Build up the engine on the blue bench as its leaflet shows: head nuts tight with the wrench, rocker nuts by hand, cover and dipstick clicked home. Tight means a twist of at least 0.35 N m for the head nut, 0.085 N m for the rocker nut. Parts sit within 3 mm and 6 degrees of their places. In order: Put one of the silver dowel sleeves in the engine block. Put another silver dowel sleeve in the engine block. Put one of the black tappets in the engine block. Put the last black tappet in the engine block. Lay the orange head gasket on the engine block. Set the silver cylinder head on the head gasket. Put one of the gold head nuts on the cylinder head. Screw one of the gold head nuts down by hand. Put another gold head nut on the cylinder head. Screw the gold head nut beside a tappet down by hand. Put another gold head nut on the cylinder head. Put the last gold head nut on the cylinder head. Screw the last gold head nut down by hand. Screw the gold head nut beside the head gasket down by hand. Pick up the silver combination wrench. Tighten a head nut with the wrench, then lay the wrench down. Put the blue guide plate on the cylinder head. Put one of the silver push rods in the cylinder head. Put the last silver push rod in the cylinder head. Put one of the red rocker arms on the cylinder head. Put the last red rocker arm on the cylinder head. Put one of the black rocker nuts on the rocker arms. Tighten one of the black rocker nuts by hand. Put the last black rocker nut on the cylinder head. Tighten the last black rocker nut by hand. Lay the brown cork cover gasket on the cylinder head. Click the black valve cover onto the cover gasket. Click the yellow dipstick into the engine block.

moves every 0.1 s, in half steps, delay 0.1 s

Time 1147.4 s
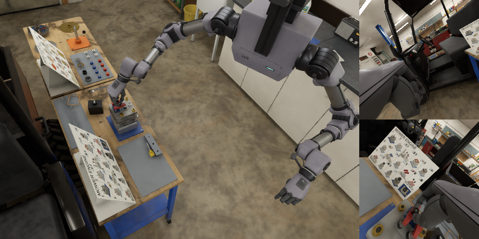C552 R440762473501600500428501430002t515534623i521558625m505544564r488542558l472540552e510699552 L627746343470594482561534572000t521456580i520453625m505456574r489460566l473463560e714710427

R502500500500558500500t502509498i499490497m500501499
R502500502500558500500i499490497
R502500502502560500500
R502502500502558500500t503507498i499491497
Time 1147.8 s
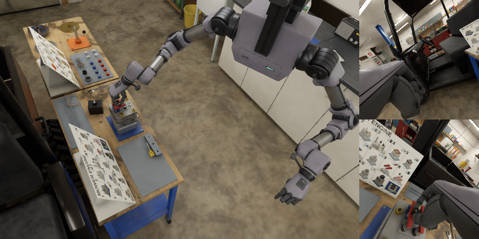C552 R441762474500600500406500465002t514534624i521558625m505545563r488543556l472540551e516709546 L627746343470594482561534572000t521456580i520453625m505456574r489460566l473463560e714710427

R502502500502560500500t502505498i499493497
R502502500502558500500t503503499i500495498
R502502500502558500500t502503499m500499501r500500501l500500501
R502500500502560500500t502506499i499494498m500499502
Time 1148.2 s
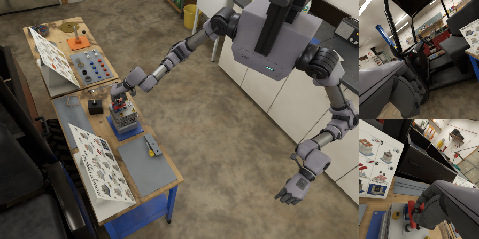C552 R441762474501600500400501506003t515534624i521558625m505545563r488543556l472540551e521718534 L627746343470594481561534572000t521456580i520453625m505456574r489460566l473463560e714710427

R504500499502558500500t502509498i499491497m500499501
R504502499502556500500t502510497i499490496m500500499l500500499
R502502498502548500500r500500499
R502502498500538500500t501507498i499491497
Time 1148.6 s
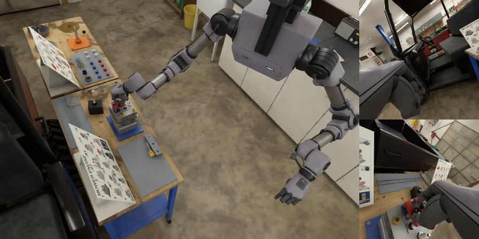C552 R441762474500600500411500546002t515534624i521558625m505544564r488543557l472540552e522724520 L627746343470594481561534572000t521456580i520453625m505456574r489460566l473463560e714710427

R502500500500520500500t502507498
R502500500502508500500
Rt502504499i499494498
Rt502502500i500496499m500500502r500499502l500500501
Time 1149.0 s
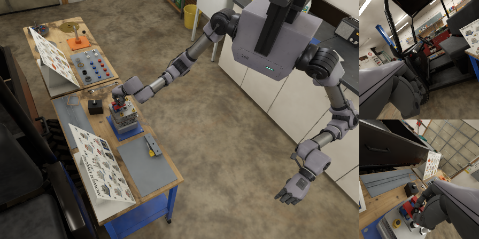C552 R442762474500600500421500561002t515534624i521558625m505545563r488543556l472540551e522724514 L627746343470594482561534572000t521456580i520453625m505456574r489460566l473463560e714710427

Rm500500503r500499503l500499502
Rm500499503r500499503l500499503
Rm500499503
R500502500
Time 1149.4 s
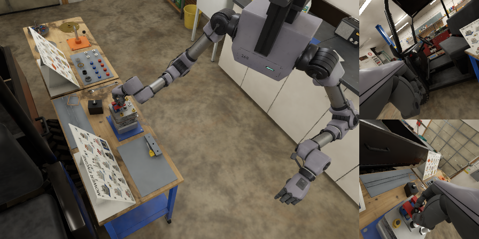C552 R442762474500600501421500561003t515533624i521559626m505544566r488542559l472539553e522724513 L627746343470594482561534572000t521456580i520453625m505456574r489460566l473463560e714710427

hold
Rr500500501
Rt501501500i500498500
Rt500501500i500501500r500500499
Rt500499500r500500499
Ri500501500
Rt500498500i500501500
Rt500498500i500502500
Rt500496500i500504500
Rt500497500m500500501r500500501l500500501
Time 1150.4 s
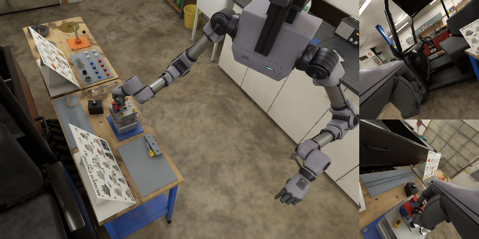C552 R442762474500600501421500561006t515531624i522561626m505543568r488541559l473539554e522724513 L627746343470594482561534572000t521456580i520453625m505456574r489460566l473463560e714710427

Ri500503500m500500503r500499504l500499503
Rm500500505r500499505l500499504
R500500500500488500500r500499505
R498500500500468500500m500500503l500499502
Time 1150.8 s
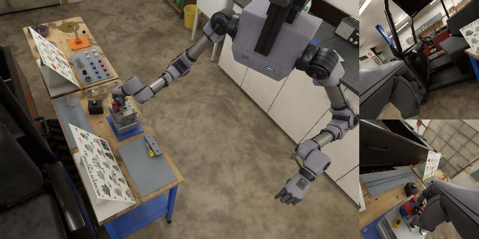C552 R442762474500600501421500561010t515528624i522565626m505543571r489541562l473538557e522724513 L627746343470594482561534572000t521456580i520453625m505456574r489460566l473463560e714710427

R496500501500446498500m500500502r500500502
R496500501498430498500l500500501
R496500501498420500500
R498500500498416500500
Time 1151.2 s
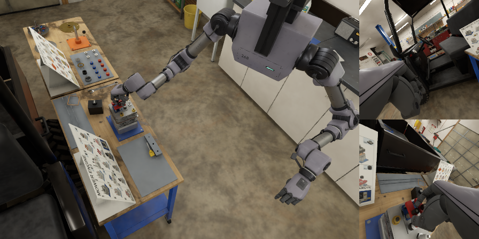C552 R441762474501600501405501532010t515528624i522565626m505543574r489540565l473537559e522722524 L627746343470594482561534572000t521456580i520453625m505456574r489460566l473463560e714710427

R498498498498416500500
R498498498498414498500
R498498498498416498500
R500498498498418498500
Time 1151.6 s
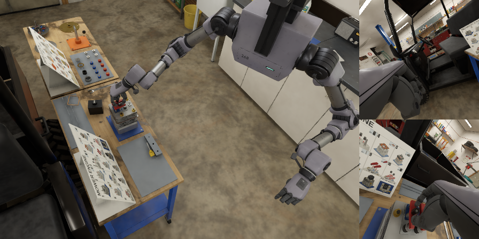C552 R441762474500600502404501472010t515528624i522565626m505543574r489540566l473538559e517712543 L627746343470594482561534572000t521456580i520453625m505456574r489460566l473463560e714710427

R500498498498418498500
R498500500498416498500
R496500499498416498500
R496498499498418498500
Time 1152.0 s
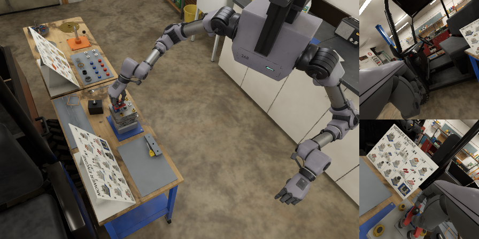C552 R441762473500600502436501423010t515528624i522565626m505543574r489540566l473538559e509698552 L627746343470594482561534572000t521456580i520453625m505456574r489460566l473463560e714710427

R497496497498428498500
R497496497498444500500i500499500
R502498498498466500500t500504500i500496500
R502500500500486498500t500505500i499494500
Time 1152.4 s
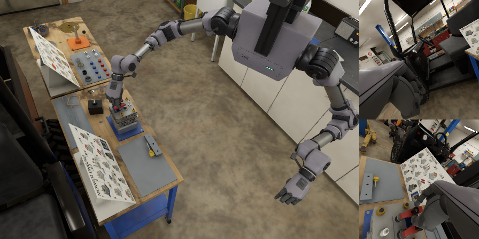C552 R440762473500600501481501402010t515528624i522565626m505543574r489540566l473538559e502693548 L627746343470594482561534572000t521456580i520453625m505456574r489460566l473463560e714710427

Rt500505500
Rt500503499i499496499
Rt500507498i499492497m500500498r500500498l500500498
Rt500501500i500499500m500500501r500500501l500499500
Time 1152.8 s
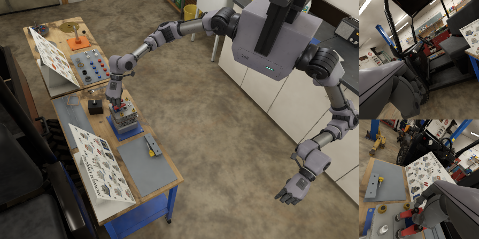C552 R440762473500600501487501401003t515533624i522559626m505543574r489540566l473538559e502694547 L627746343470594482561534572000t521456580i520453625m505456574r489460566l473463560e714710427

R500500500500508500500i500498499m500500501r500500501l500500501
R498500500500520500500t501504499i499494498m500500499r500499500l500500501
R500500502500534500500t501509497i499490496m500500497r500500497l500500498
R500500502500544500500t501508497i499491497
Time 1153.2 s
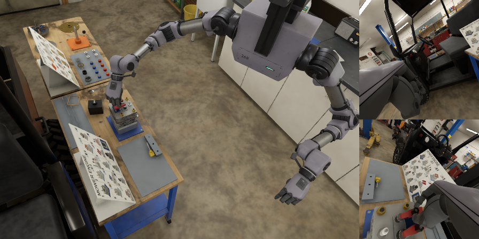C552 R440762473501600501478501403002t515534624i521559625m505543573r489540565l473538559e502693548 L627746343470594482561534572000t521456580i520453625m505456574r489460566l473463560e714710427

R500500502500550502500t501507498m500500497r500500497
R500500502500552502500m500500497r500500497l500500498
R500500502500554500500t502508498i499490497m500500497l500500498
R500500502500554500500m500500497r500500497l500500498
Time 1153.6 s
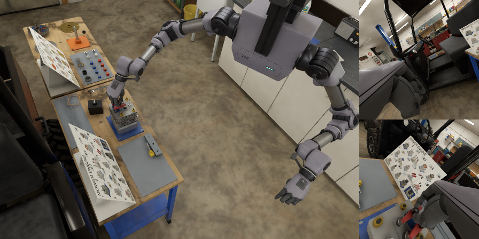C552 R440762473500600501445501416001t514534624i521558625m505543569r489540561l473537556e506695552 L627746343470594482561534572000t521456580i520453625m505456574r489460566l473463560e714710427

R502500500500554502500i499491497m500500497r500501497l500500498
R502500502500554502500t502507498i499493497m500500497l500500498
R502500502500554500500t502505499i499494498m500500497r500501498l500501498
R500500500500554500500t502504499i499496498m500501499r500501499
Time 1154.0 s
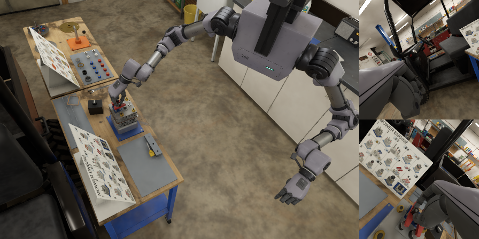C552 R440762474500600500418501443001t514534624i521558625m505543566r488541558l473537554e512702551 L627746343470594482561534572000t521456580i520453625m505456574r489460566l473463560e714710427

R502500500500552500500r500501501l500501500
R502500500500554500500t502504499i500496499m500500502
R502500500502554500500t502506499i499494499
R502502500502552500500t502508498i499491497m500501500r500500499l500501499
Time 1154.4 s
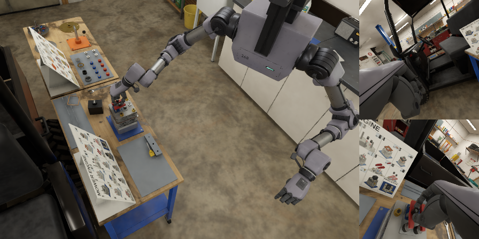C552 R441762474501600500402501478002t514534624i521559625m505544566r488542559l473538553e517711544 L627746343470594482561534572000t521456580i520453625m505456574r489460566l473463560e714710427

R502502500502552500500m500501498
R502500500502552500500t502506498i499494498
R502500500502552500500t502504499i500496499m500499500
R502500500502552500500t502503499i500497499m500499502r500500501l500500501
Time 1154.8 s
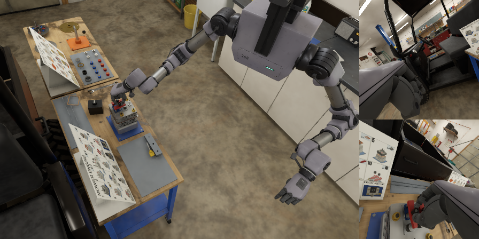C552 R441762474501600500401501515002t514534624i521558625m505545564r488542558l472539552e521719532 L627746343470594481561534572000t521456580i520453625m505456574r489460566l473463560e714710427

R502502498502554500500t502502499i500497499m500499503r500499502l500499502
R502502498502554500500i500498499m500500503r500499503l500499503
R502500498500546500500m500500503r500499503
R502500498500534500500t502507499i500495499m500500501
